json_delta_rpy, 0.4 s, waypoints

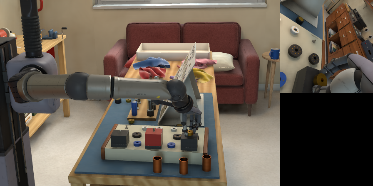R 640 -171 114, 0 0 -100, 55 83 0, 23, tips 13 22 105, 20 57 106, 5 57 105, -9 34 56. Base. Camera 664 -1568 718, -13 94 -31, 99 13 -3

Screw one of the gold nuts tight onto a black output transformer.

{"arm": {"position": {"x": 0.5, "y": 1.0, "z": -0.4}, "rotation": {"roll": -0.2, "pitch": 0.1, "yaw": -35.5}, "grip": 0.04, "thumb": {"thumb_x": 2.6, "thumb_y": 28.0, "thumb_z": -11.2}, "index": {"index_x": -1.2, "index_y": -13.0, "index_z": -4.2}, "middle": {"middle_x": -1.0, "middle_y": -12.7, "middle_z": -5.2}, "ring": {"ring_x": 0.0, "ring_y": 0.0, "ring_z": -3.0}}, "base": {"forward": 0.0, "left": -0.1, "turn_left": 0.0}}
